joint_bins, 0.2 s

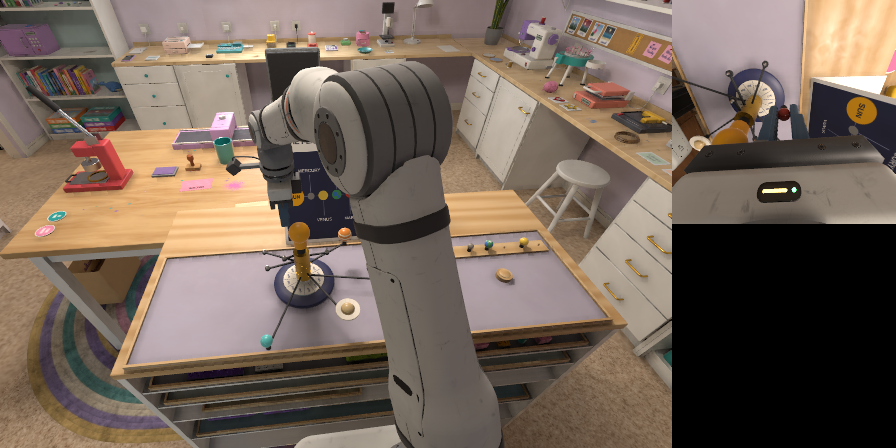R joints -21 26 92 0 61 108, 578 195 165, 0 -1 -100, 100 5 0, 16. Torso joints 520. Base. Camera 7 140 658, 73 -8 -67, -11 -99 0

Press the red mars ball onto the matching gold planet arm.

115 128 131 128 125 141 24 128 128 128 128
